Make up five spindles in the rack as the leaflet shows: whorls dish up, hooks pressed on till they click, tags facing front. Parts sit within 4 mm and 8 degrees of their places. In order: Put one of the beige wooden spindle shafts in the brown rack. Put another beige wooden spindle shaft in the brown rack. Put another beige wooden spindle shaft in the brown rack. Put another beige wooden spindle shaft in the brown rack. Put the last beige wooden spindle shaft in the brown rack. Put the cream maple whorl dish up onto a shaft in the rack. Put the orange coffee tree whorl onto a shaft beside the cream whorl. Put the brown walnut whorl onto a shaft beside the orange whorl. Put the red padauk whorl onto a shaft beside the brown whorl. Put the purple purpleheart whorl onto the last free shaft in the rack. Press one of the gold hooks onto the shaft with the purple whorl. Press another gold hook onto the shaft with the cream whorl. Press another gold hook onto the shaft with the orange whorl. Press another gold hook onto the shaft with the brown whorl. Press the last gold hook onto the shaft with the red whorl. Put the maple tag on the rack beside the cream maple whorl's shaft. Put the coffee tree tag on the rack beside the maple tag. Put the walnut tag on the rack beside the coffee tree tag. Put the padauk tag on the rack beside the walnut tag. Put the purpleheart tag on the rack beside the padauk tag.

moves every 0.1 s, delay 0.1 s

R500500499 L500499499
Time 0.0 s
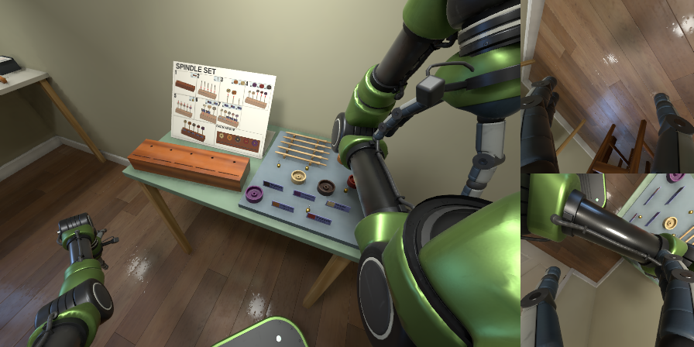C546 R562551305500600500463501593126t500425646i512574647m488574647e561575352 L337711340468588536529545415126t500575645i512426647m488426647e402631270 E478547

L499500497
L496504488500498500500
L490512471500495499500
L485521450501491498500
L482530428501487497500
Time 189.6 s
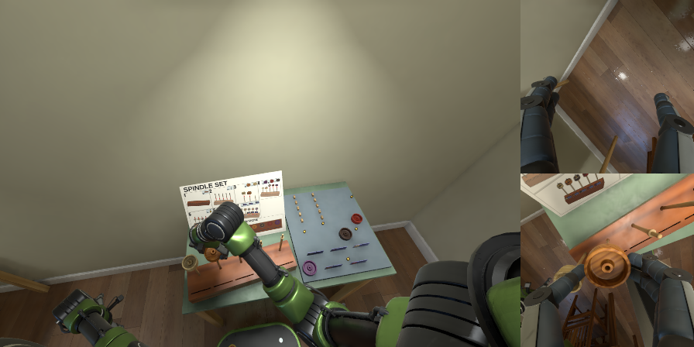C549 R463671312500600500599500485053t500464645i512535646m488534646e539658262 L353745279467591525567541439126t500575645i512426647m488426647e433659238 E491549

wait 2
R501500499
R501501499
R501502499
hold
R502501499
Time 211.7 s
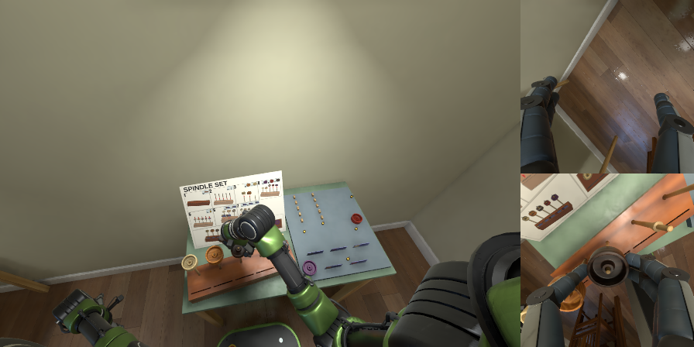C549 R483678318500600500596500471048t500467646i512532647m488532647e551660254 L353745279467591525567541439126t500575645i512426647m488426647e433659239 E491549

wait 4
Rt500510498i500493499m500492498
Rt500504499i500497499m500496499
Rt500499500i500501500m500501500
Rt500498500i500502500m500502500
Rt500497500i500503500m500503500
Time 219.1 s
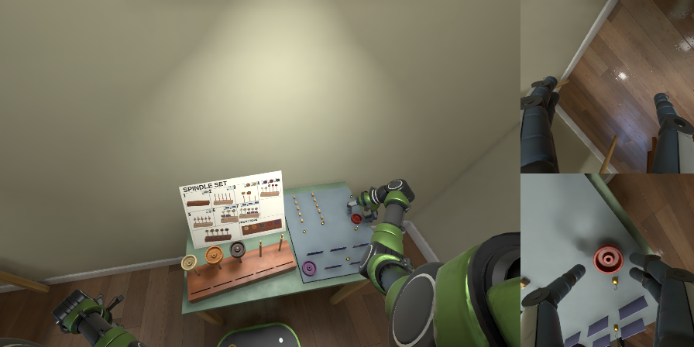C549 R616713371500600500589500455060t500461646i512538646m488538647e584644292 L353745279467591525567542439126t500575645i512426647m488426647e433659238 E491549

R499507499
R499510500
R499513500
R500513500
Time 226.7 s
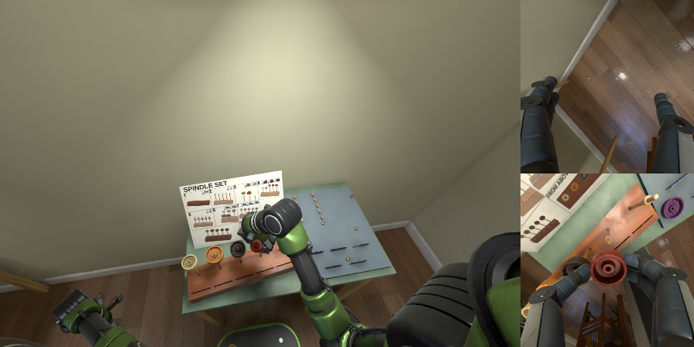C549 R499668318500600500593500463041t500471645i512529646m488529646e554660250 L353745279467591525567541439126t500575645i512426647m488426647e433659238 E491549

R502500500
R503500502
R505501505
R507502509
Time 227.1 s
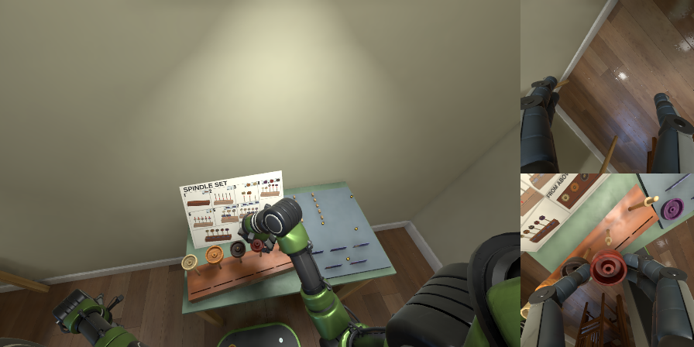C549 R499669319500600500593500463041t500471645i512529646m488529646e554660250 L353745279467591525567541439126t500575645i512426647m488426647e433659239 E491549

R508503512
R510504514
R508504512
R506505507
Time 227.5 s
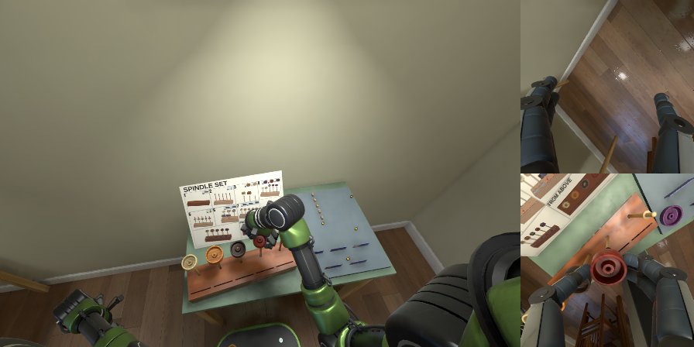C549 R502670323500600500593500463041t500471645i512529646m488529646e553660252 L353745279467591525567541439126t500575645i512426647m488426647e433659238 E491549

R503504502
hold
hold
hold
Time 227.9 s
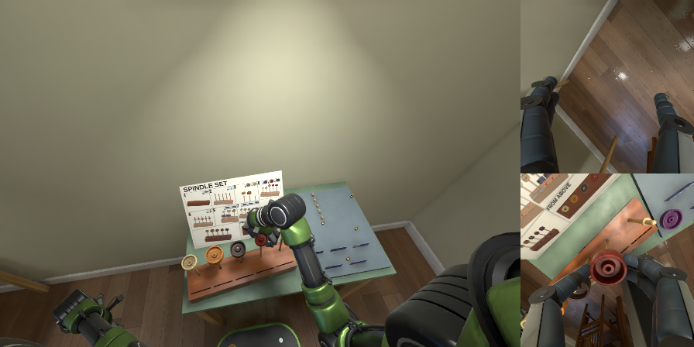C549 R503671324500600500593500463041t500471645i512529646m488529646e553660252 L353745279467591525567541439126t500575645i512426647m488426647e433659238 E491549

hold
hold
hold
R502500499
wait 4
R501500500
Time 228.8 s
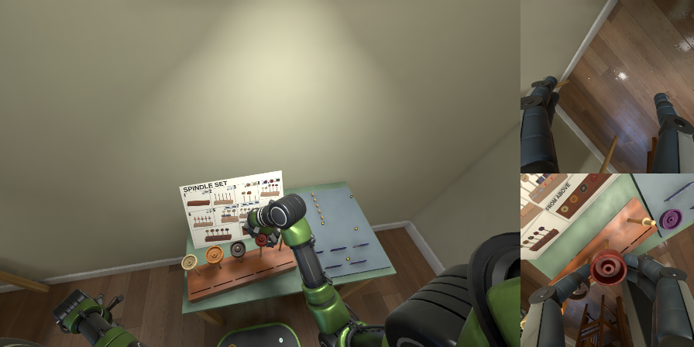C549 R503671324500600500593500463041t500471645i512529646m488529646e554660252 L353745279467591525567541439126t500575645i512426647m488426647e433659238 E491549

R501501500
R501502499t500509498i500490498
hold
R501502499
hold
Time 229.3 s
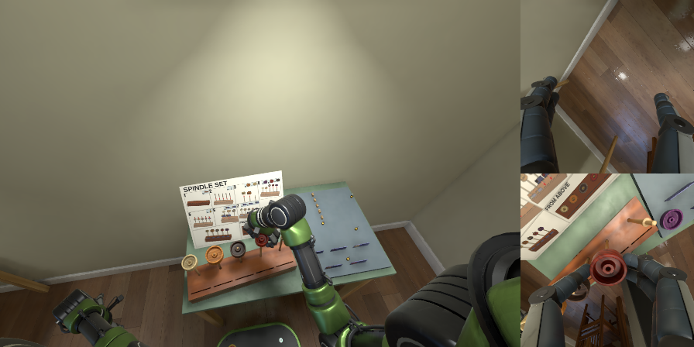C549 R503672324500600500593500463040t500471645i512529646m488529646e554660251 L353745279467591525567541439126t500575645i512426647m488426647e433659238 E491549

R500502499
hold
R500502499
hold
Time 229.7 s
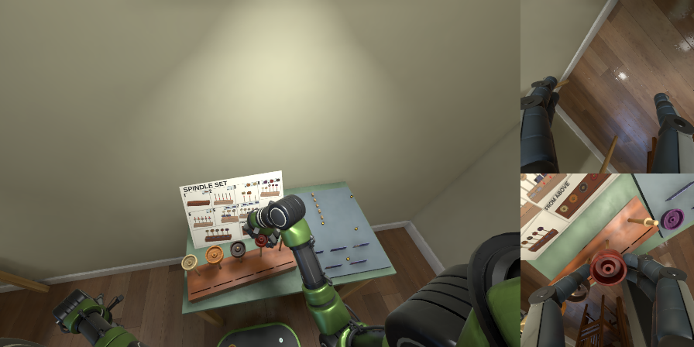C549 R503673324500600500593500463040t500471645i512529646m488529646e554660251 L353745279467591525567541439126t500575645i512426647m488426647e433659238 E491549

R501503499
R501504499
R502505499
R502505499
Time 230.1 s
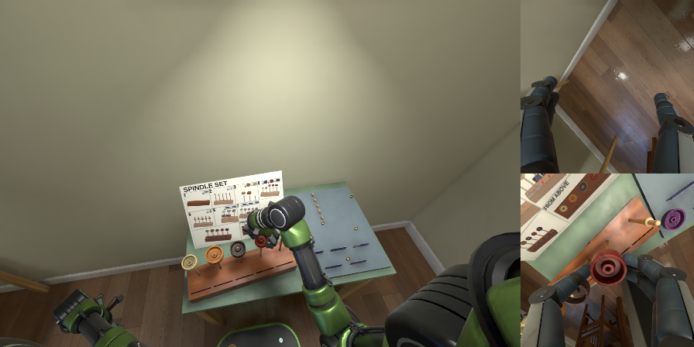C549 R503674324500600500593500463040t500471645i512529646m488529646e554660251 L353745279467591525567541439126t500575645i512426647m488426647e433659238 E491549

R502505498
R501505498
R501505499
R501505499
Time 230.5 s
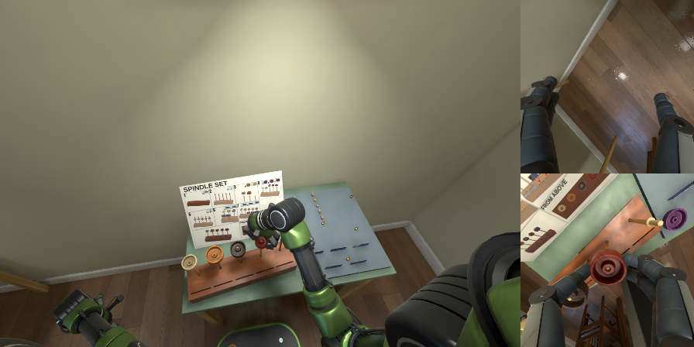C549 R503676324500600500593500463040t500471645i512529646m488529646e555660249 L353745279467591525567541439126t500575645i512426647m488426647e433659238 E491549

R501505499
R501504499
R501503499
R501503500
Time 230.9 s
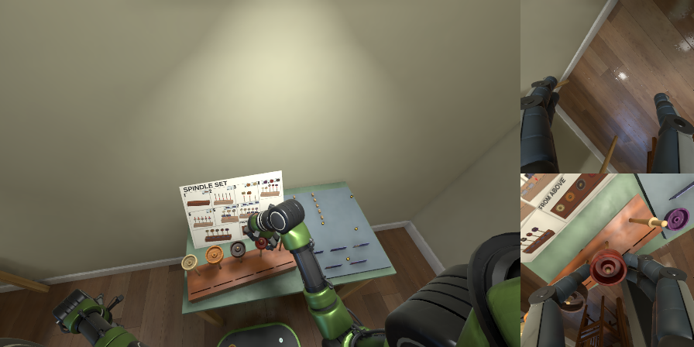C549 R503678324500600500593500463040t500471645i512529646m488529646e555660249 L353745279467591525567541439126t500575645i512426647m488426647e433659238 E491549

R501503500
hold
R501501499
R501499499
hold
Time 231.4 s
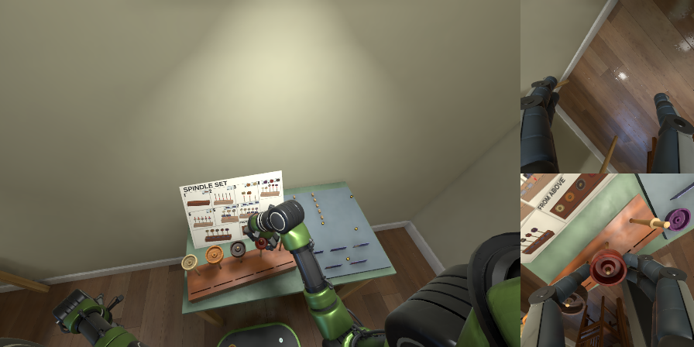C549 R503679324500600500593500463040t500471645i512529646m488529646e555660248 L353745279467591525567541439126t500575645i512426647m488426647e433659239 E491549

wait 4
R501500499t500506499i500493499m500494499
Rt500502500i500498500m500498500
Rt500499500i500501500m500501500
Rt500498500i500502500m500502500
Rt500497500i500504500m500504500
Rt500496500i500505500m500505500
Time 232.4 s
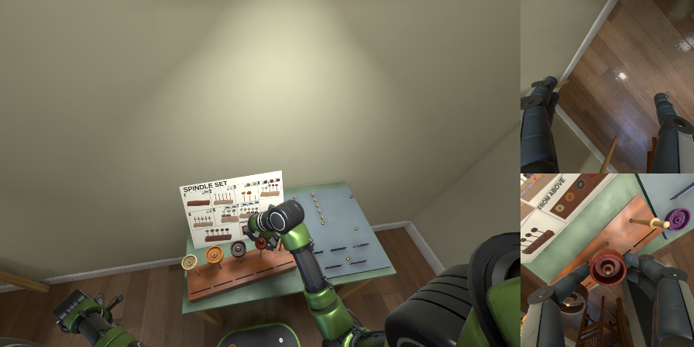C549 R503678324500600500593500463045t500469645i512531647m488531647e555660248 L353745279467591525567541439126t500575645i512426647m488426647e433659239 E491549

Rt500488500i500511500m500511500
hold
Rm500507500
hold
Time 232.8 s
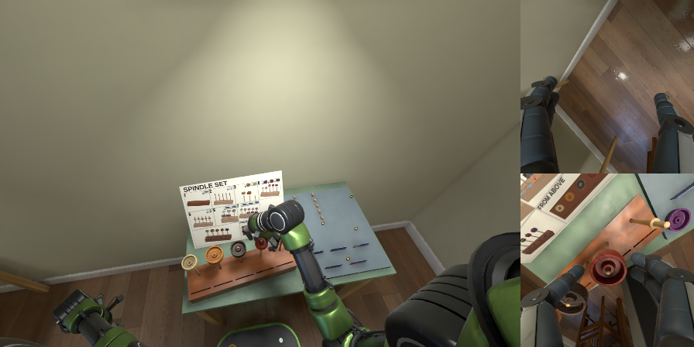C549 R503679324500600500593500463065t500458645i512540647m488540647e555660248 L353745279467591525567541439126t500575645i512426647m488426647e433659238 E491549

hold
Ri500501500
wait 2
R501499499
R501496499
R501492498
R501486499
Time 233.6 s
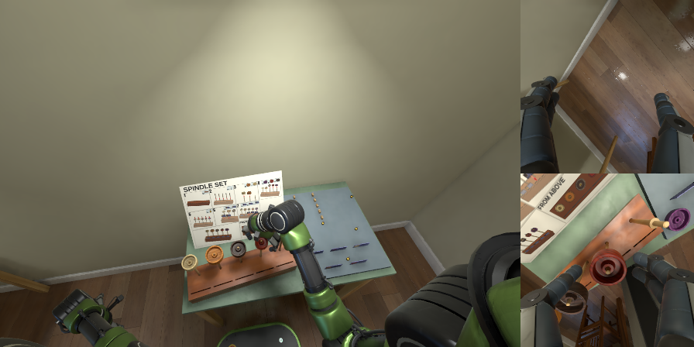C549 R503678324500600500593500463068t500457645i512542647m488542647e555660248 L353745279467591525567541439126t500575645i512426647m488426647e433659238 E491549

R501481499
R501478499
R501478499
R501482499
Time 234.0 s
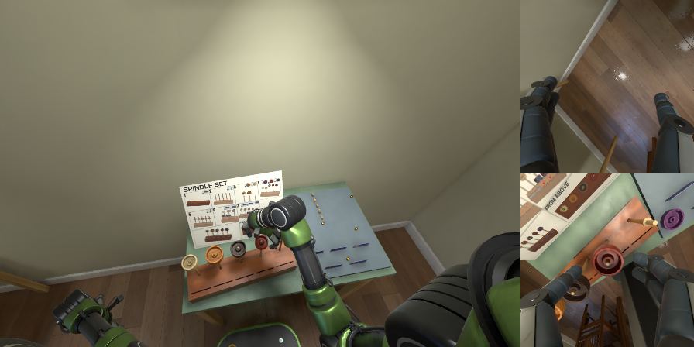C549 R503672324500600500593500463068t500457645i512542647m488542647e554660251 L353745279467591525567541439126t500575645i512426647m488426647e433659238 E491549

R501487499
R501493499
hold
hold
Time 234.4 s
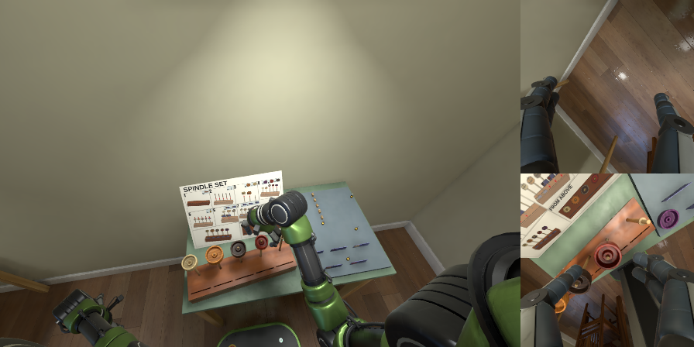C549 R503668324500600500593500463068t500457645i512542647m488542647e553660253 L353745279467591525567541439126t500575645i512426647m488426647e433659238 E491549

hold
B500495500
B500482500
R502499500 B500465500
B500453499
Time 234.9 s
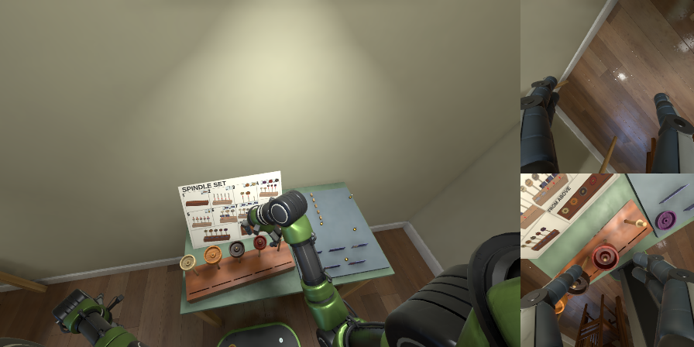C549 R505668324501600500593500463068t500457645i512542647m488542647e555660254 L356746279468591525568541439126t500575645i512426647m488426647e435659239 E491549

B500450499
B500455499
B500468500
hold
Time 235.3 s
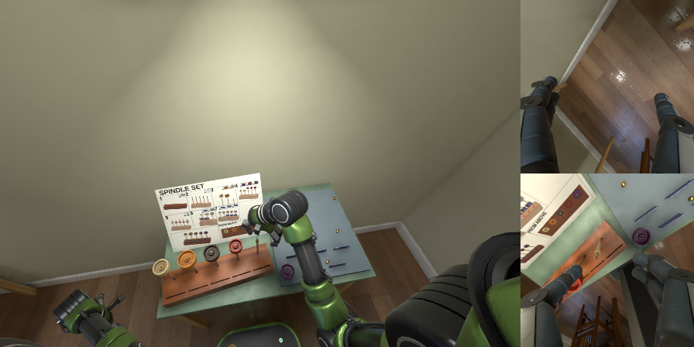C548 R506666327499600500593501463068t500457645i512542647m488542647e552659256 L355742281466591525567542439126t500575645i512426647m488426647e433658240 E491549

hold
hold
hold
hold
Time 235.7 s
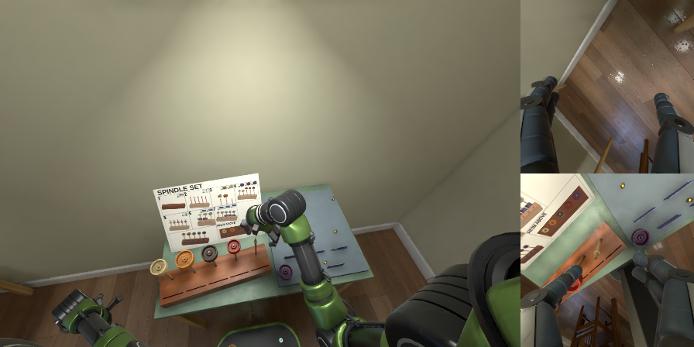C548 R503666327500600500593500464068t500457645i512542647m488542647e554659257 L354744281467591525568541439126t500575645i512426647m488426647e435658241 E491549

hold
hold
hold
hold
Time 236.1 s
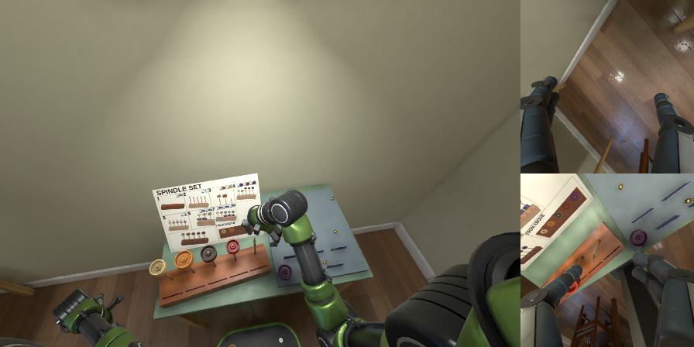C548 R500664328499600500592501462068t500457645i512542647m488542647e548657256 L349741285467591526566542438126t500575645i512426647m488426647e428656243 E491549

hold
hold
hold
hold
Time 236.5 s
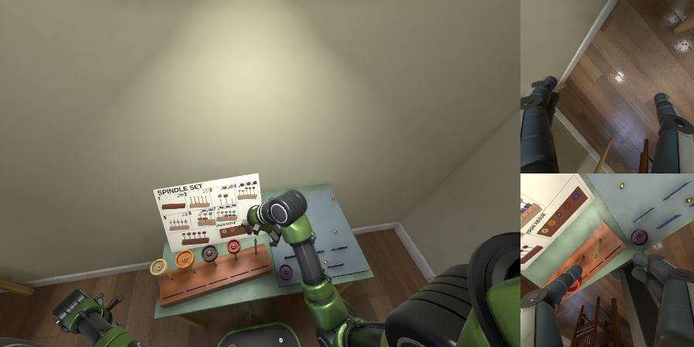C548 R504666327500600500593500464068t500457645i512542647m488542647e554659257 L355744281467591525567541439126t500575645i512426647m488426647e435658241 E491549

R504500498500502500500
R507501496500504500500
R513503493500508500500
R519505490500511500500
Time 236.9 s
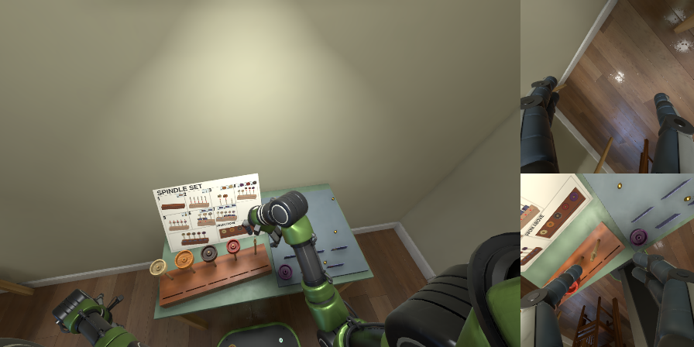C548 R501664327500600500591500459068t500457645i512542647m488542647e549657256 L349741285467591526566541438126t500575645i512426647m488426647e429656243 E491549

R524508488500514500500
R527510487500516500500
R527515487500517500500
R526519487500516500500
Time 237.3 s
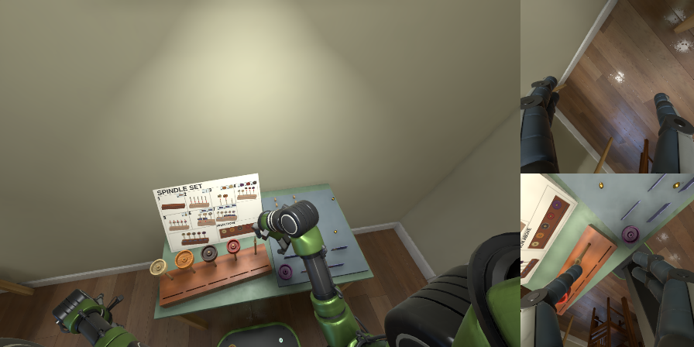C548 R509667323500600500583500445068t500457645i512542647m488542647e553657248 L350741285467591526566541438126t500575645i512426647m488426647e429656243 E491549

R523526487501514500500
R521531488501512500500
R518537490500510500500
R516541491500509500500
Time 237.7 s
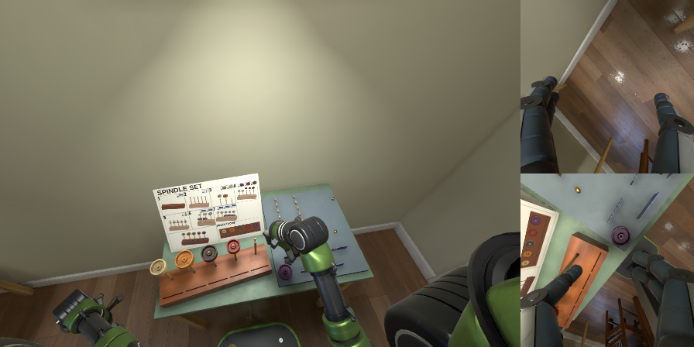C548 R516676319499600500573501432068t500457645i512542647m488542647e558655235 L350741285467591526566541438126t500575645i512426647m488426647e429656243 E491549

R515543492500509500500
R514545491500508500500
R514545491501508500500
R513546491501507500500
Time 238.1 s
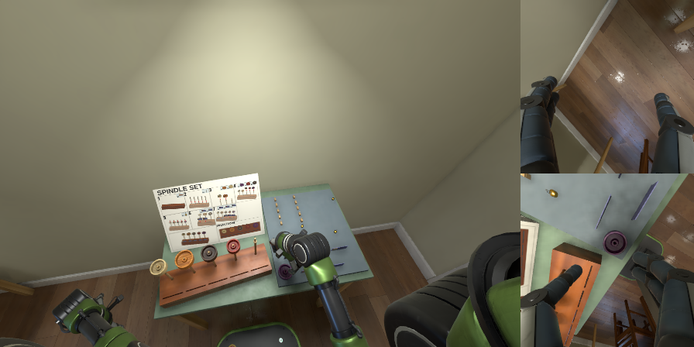C548 R521691317499600500566500425068t500457645i512542647m488542647e560652225 L350741285467591526566541438126t500575645i512426647m488426647e429656243 E491549

R510543492501505499500
R506538494
R503528496500501500500
R501519498
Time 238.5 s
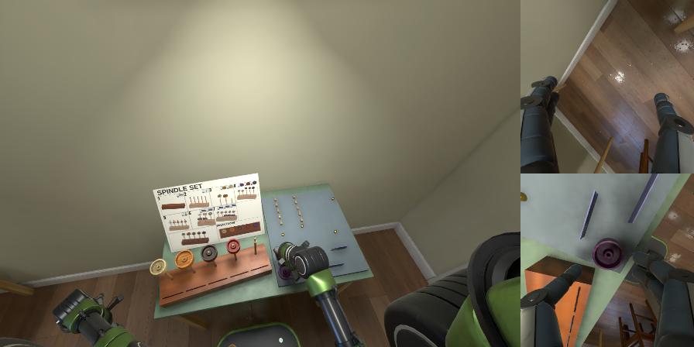C548 R524706315500600500561500421068t500457645i512542647m488542647e562650219 L349741285467591526566541438126t500575645i512426647m488426647e429656244 E491549

R501510499
hold
hold
hold
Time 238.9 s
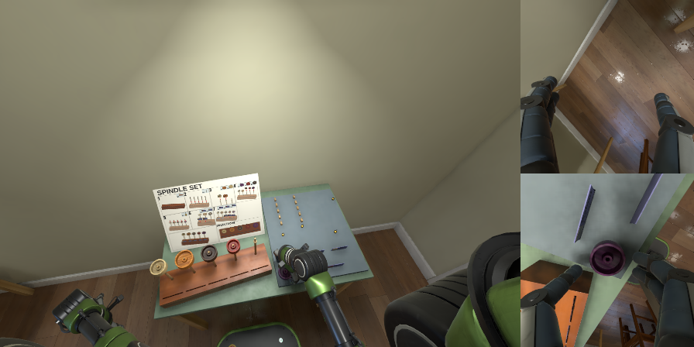C548 R524710314500600500561500421068t500457645i512542647m488542647e562650218 L350741285467591526566541438126t500575645i512426647m488426647e429656243 E491549

R501502500
R501504500
R501508500
R501511500
R501514500
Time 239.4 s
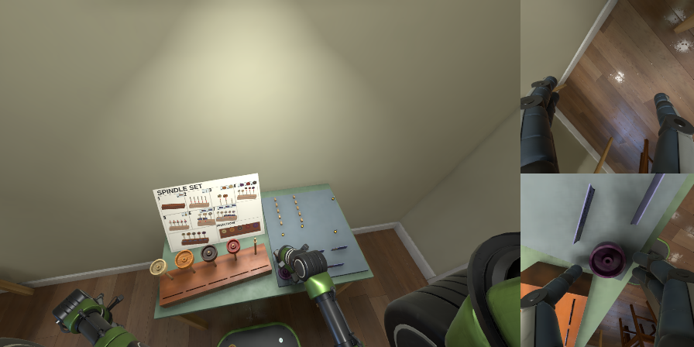C548 R524711315500600500561500421068t500457645i512542647m488542647e562650218 L350741285467591526566541438126t500575645i512426647m488426647e429656243 E491549

R501514500
R501511500
R501508500
hold
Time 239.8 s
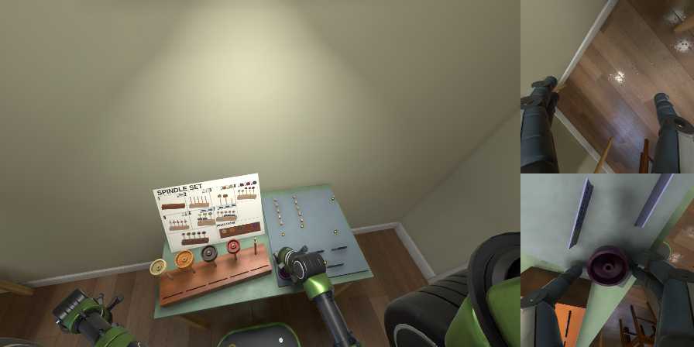C548 R524716315500600500561500421068t500457645i512542647m488542647e561650219 L350741285467591526566541438126t500575645i512426647m488426647e429656243 E491549

hold
hold
Rt500504500i500496500m500496500
Rt500505500i500495500m500495500
Rt500505500i500495500m500495500
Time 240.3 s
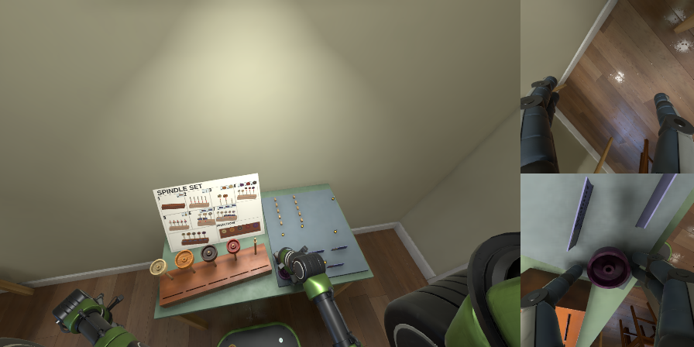C548 R524717315500600500561500421065t500458645i512541647m488540647e561650219 L350741285467591526566541438126t500575645i512426647m488426647e429656243 E491549

Rt500505500i500495500m500495500
Rt500505500i500495500m500495500
Rt500505500i500495500m500495500
Rt500505500i500495500m500495500
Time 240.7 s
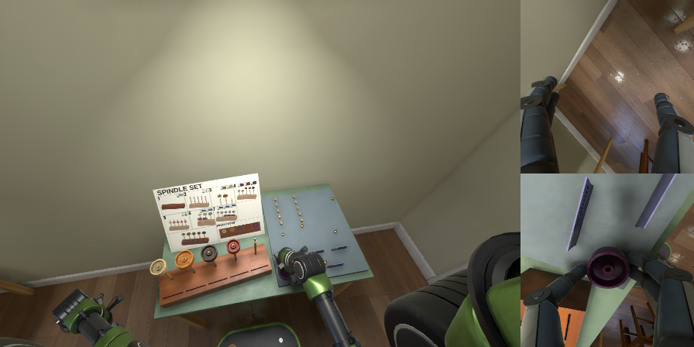C548 R524717315500600500561500421054t500464645i512535647m488535647e561650219 L350741285467591526566541438126t500575645i512426647m488426647e429656243 E491549

Rt500499500i500495500m500501500
Rt500503500i500498500m500498500
Rt500508499i500495499m500494499
Rt500513497i500493498m500491498
Ri500492498
Rt500512497i500491498m500490498
Rt500511498i500490498
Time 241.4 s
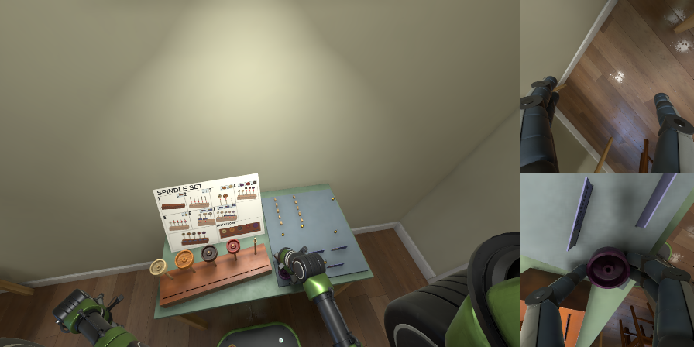C548 R524717315500600500561500421050t500467645i512533647m488534646e561650219 L350741285467591526566541438126t500575645i512426647m488426647e429656243 E491549

hold
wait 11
R501495499
R501489499
R501478499
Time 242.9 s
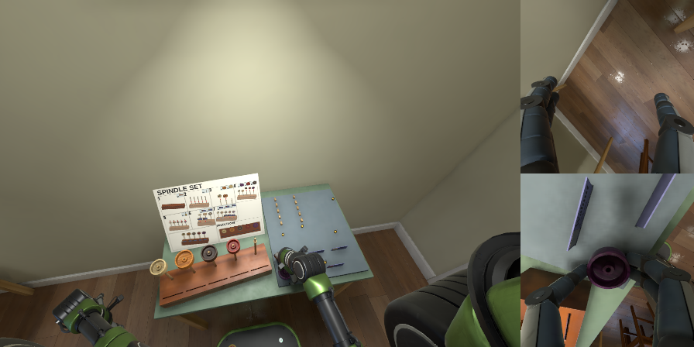C548 R524716315500600500561500421050t500467645i512533646m488534646e561650219 L350741285467591526566541438126t500575645i512426647m488426647e429656243 E491549

R500468499
R498458499500498500500
R495452498500496500500
R491449498500492500500
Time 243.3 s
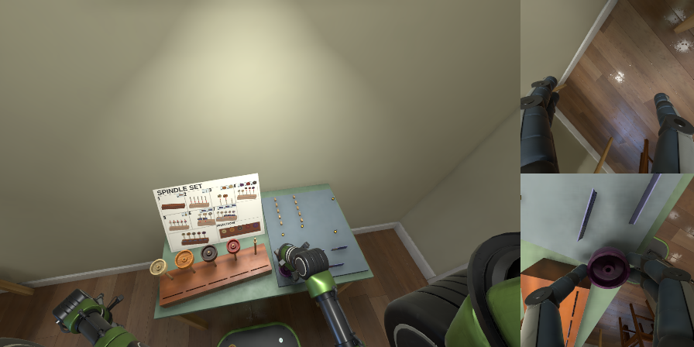C548 R524705315500600500562501422050t500467645i512533646m488534646e562650218 L350741285467591526566541438126t500575645i512426647m488426647e429656243 E491549

R487449497500489500500
R484449497500487500500
R481450497500486500500
R478452499500486500500
